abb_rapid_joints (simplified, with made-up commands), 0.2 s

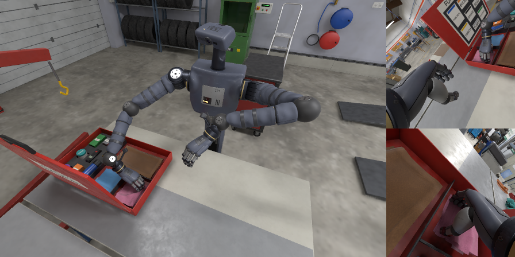R joints 54 46 -76 55 119 -65 -102, 539 -324 21, 4 1 -100, -2 100 1, 76, tips 15 1 124, 21 92 125, 4 93 125, -12 91 121, -28 93 108. L joints 114 33 -116 124 51 -44 75, 479 4 318, 14 -11 -98, -77 62 -18, 39, tips 15 -20 124, 21 -74 125, 4 -74 126, -13 -74 122, -27 -77 109. Torso joints 807. Base. Camera 972 177 982, -70 -24 -67, -33 95 1
T_ROB_R: MoveAbsJ [53.9,46.2,-76.4,54.6,118.6,-64.6,-102.0], v10, fine, tool0;
T_ROB_R: g_MoveTo 76.4;
T_ROB_R: Set_thumb [14.7,1.1,124.0];
T_ROB_R: Set_index [21.5,92.4,124.9];
T_ROB_R: Set_middle [3.8,92.5,125.0];
T_ROB_R: Set_ring [-12.1,91.1,121.2];
T_ROB_R: Set_little [-27.9,92.6,108.0];
T_ROB_L: MoveAbsJ [114.1,33.2,-115.5,124.3,51.4,-44.1,74.8], v10, fine, tool0;
T_ROB_L: g_MoveTo 39.2;
T_ROB_L: Set_thumb [14.8,-19.8,124.5];
T_ROB_L: Set_index [21.2,-74.0,125.4];
T_ROB_L: Set_middle [4.2,-73.9,125.6];
T_ROB_L: Set_ring [-12.6,-74.4,121.7];
T_ROB_L: Set_little [-27.4,-76.7,109.1];
Set_torso [807.4];
Set_base [0.0,0.0,0.0];

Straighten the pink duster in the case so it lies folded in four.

T_ROB_R: MoveAbsJ [53.8,45.5,-76.4,53.7,118.5,-64.7,-102.2], v20, fine, tool0;
T_ROB_R: g_MoveTo 89.0;
T_ROB_R: Set_thumb [14.7,-6.9,124.0];
T_ROB_R: Set_index [21.5,95.4,125.9];
T_ROB_R: Set_middle [3.8,102.5,125.0];
T_ROB_R: Set_ring [-12.1,96.2,121.2];
T_ROB_R: Set_little [-27.9,96.6,106.0];
T_ROB_L: MoveAbsJ [114.0,33.2,-115.6,124.1,51.5,-44.0,74.6], v10, fine, tool0;
T_ROB_L: g_MoveTo 39.4;
T_ROB_L: Set_thumb [15.0,-20.2,124.5];
T_ROB_L: Set_middle [4.3,-74.0,125.6];
T_ROB_L: Set_ring [-12.5,-74.5,121.7];
T_ROB_L: Set_little [-27.4,-76.4,109.0];
